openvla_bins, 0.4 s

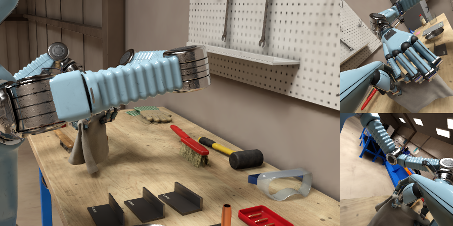R -256 35 1248, -2 97 24, -94 -10 34, 4, tips 15 79 126, 24 99 127, 6 100 127, -11 95 123, -28 97 106. L -215 17 1338, -3 97 24, -94 -11 33, 4, tips 16 -77 127, 25 -97 127, 7 -98 128, -11 -90 122, -27 -93 106. Camera 498, 2 -97 -24

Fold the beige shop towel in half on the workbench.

103 117 130 129 129 129 0 128 128 128 128 128 128 128 128 128 128 128 128 128 128 128 100 117 129 128 129 129 0 128 128 128 128 128 128 128 128 128 128 128 128 128 128 128
